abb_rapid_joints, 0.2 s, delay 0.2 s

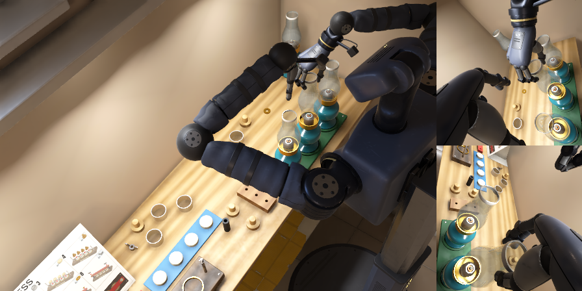R joints 89 67 -80 125 101 -61 -12, 422 -169 364, 1 0 -100, 36 93 0, 41, tips 14 17 124, 24 72 125, 6 75 125, -10 43 56, -22 42 51. L joints 104 27 -71 119 88 -79 46, 392 -30 491, -1 0 -100, -63 78 0, 96, tips 15 12 123, 24 -104 125, 6 -106 125, -10 -41 66, -21 -40 59. Torso joints 858. Base. Camera -246 708 1479, 50 -34 -79, -68 -73 -11
T_ROB_R: MoveAbsJ [88.7,67.1,-80.3,124.9,101.3,-60.8,-12.3], vmax, fine, tool0;
T_ROB_R: g_MoveTo 41.2;
T_ROB_R: Set_thumb [14.0,17.4,124.3];
T_ROB_R: Set_index [23.7,72.3,125.3];
T_ROB_R: Set_middle [6.2,75.0,125.1];
T_ROB_R: Set_ring [-9.8,42.9,55.6];
T_ROB_R: Set_little [-22.0,41.9,51.1];
T_ROB_L: MoveAbsJ [103.7,26.9,-70.6,119.5,87.8,-79.3,45.8], vmax, fine, tool0;
T_ROB_L: g_MoveTo 96.0;
T_ROB_L: Set_thumb [14.6,12.3,122.8];
T_ROB_L: Set_index [23.9,-104.2,124.9];
T_ROB_L: Set_middle [6.1,-105.9,125.1];
T_ROB_L: Set_ring [-10.0,-40.6,66.0];
T_ROB_L: Set_little [-21.2,-39.6,59.0];
Set_torso [857.8];
Set_base [0.0,0.0,0.0];

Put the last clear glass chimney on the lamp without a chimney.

T_ROB_R: MoveAbsJ [85.3,67.3,-81.9,125.2,98.0,-57.8,-13.0], vmax, fine, tool0;
T_ROB_R: g_MoveTo 26.2;
T_ROB_R: Set_thumb [15.4,35.5,121.1];
T_ROB_R: Set_index [23.3,64.8,123.4];
T_ROB_R: Set_middle [6.1,65.5,123.2];
T_ROB_R: Set_ring [-9.9,42.7,55.7];
T_ROB_R: Set_little [-21.7,42.0,51.2];
T_ROB_L: Set_thumb [14.7,12.5,122.8];
T_ROB_L: Set_index [24.0,-105.9,124.6];
T_ROB_L: Set_middle [6.0,-106.0,124.9];
T_ROB_L: Set_ring [-10.0,-40.6,66.2];
T_ROB_L: Set_little [-21.7,-39.5,58.4];
